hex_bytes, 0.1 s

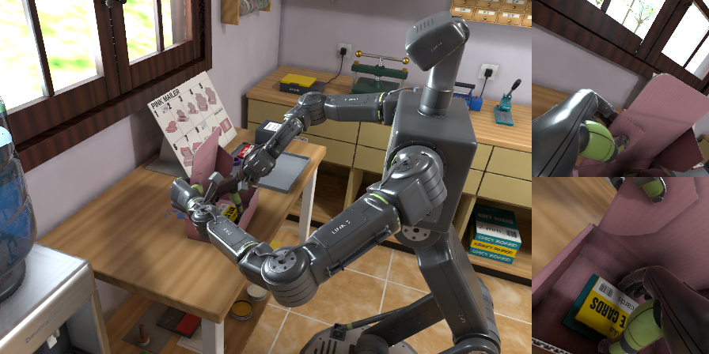R -86 789 1079, 0 100 0, -95 0 30, 81, tips 15 -1 125, 21 95 125, 4 95 126, -13 96 122, -27 93 108. L -169 650 1028, 16 32 93, 95 21 -24, 2, tips 14 -39 123, 18 -56 125, 4 -56 123, -14 -55 122, -27 -57 109. Base. Camera 1644, 3 52 86, 100 -5 0

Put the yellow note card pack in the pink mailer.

8067FB7547E67FF7F2289800800800800800800800800800800800800800800800800800800800800800FFF800800800800800800800800800800800800800800800800800800
